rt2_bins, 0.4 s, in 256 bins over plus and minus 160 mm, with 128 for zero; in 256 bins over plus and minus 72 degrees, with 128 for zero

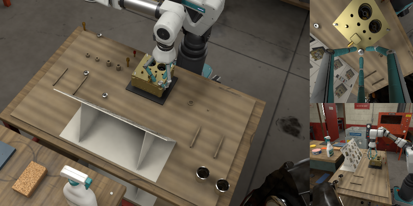R 511 59 137, 0 0 -100, -41 91 0, 35, tips 0 -23 199, 20 11 199, -21 12 199. Base. Camera 1302 418 1250, -51 -24 -83, -51 86 7

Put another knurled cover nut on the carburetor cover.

0 128 96 147 128 128 139 205 128 128 128 128 128 128 128 128 128 128 128 128
